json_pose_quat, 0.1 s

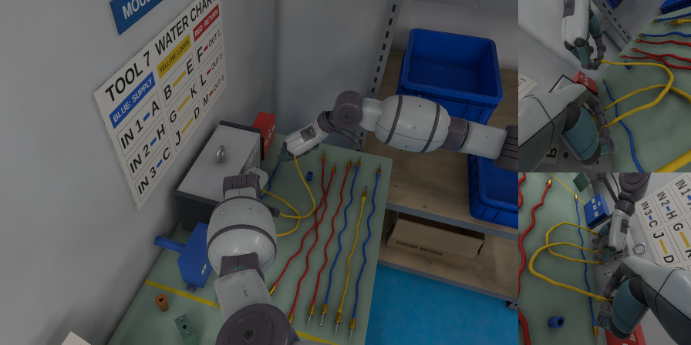R 779 -330 106, 40 -21 -89, 47 88 0, 1, tips 25 42 133, 27 70 136, 9 56 78. L 809 -151 43, 28 -2 -96, -33 94 -11, 0, tips 28 -43 133, 29 -66 136, 9 -55 79. Base. Camera 317 416 961, 43 -53 -73, -78 -62 0
{"right": {"position": [0.779, -0.330, 0.106], "rotation": [0.227, 0.234, 0.944, -0.056], "gripper": 0.001, "thumb": [0.025, 0.042, 0.133], "index": [0.027, 0.070, 0.136], "middle": [0.009, 0.056, 0.078]}, "left": {"position": [0.809, -0.151, 0.043], "rotation": [0.135, -0.171, 0.975, -0.033], "gripper": 0.000, "thumb": [0.028, -0.043, 0.133], "index": [0.029, -0.066, 0.136], "middle": [0.009, -0.055, 0.079]}, "base": [0.000, 0.000, 0.000]}

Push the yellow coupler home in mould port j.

{"right": {"position": [0.781, -0.330, 0.105], "rotation": [0.225, 0.234, 0.944, -0.056], "gripper": 0.000, "thumb": [0.025, 0.055, 0.127], "index": [0.031, 0.055, 0.126]}, "left": {"position": [0.820, -0.144, 0.041], "rotation": [0.136, -0.173, 0.975, -0.032], "thumb": [0.026, -0.054, 0.129], "index": [0.030, -0.056, 0.130]}, "base": [0.000, 0.000, -0.001]}
